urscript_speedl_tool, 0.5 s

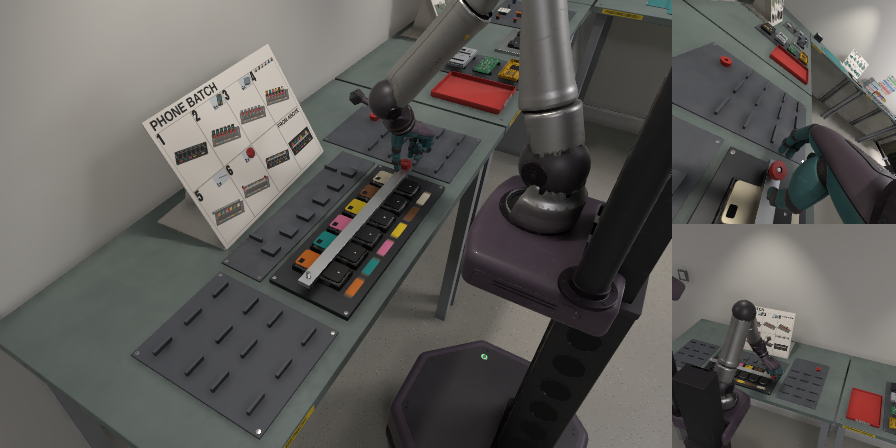R 169 686 998, 1 100 0, 66 0 75, 50, tips 15 15 125, 24 79 126, 7 80 125, -10 41 66, -21 39 59. Camera 737, 0 67 75, 100 0 0

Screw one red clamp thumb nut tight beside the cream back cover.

speedl(in_tool([0.002, 0.001, 0.001, -0.01, 0.00, -1.32]), a=5)
rq_move(122)
set_thumb([0.000, 0.000, 0.000])
set_index([0.000, 0.000, 0.000])
set_middle([0.000, 0.000, 0.000])
set_ring([0.000, 0.000, 0.000])
set_little([0.000, 0.000, 0.000])
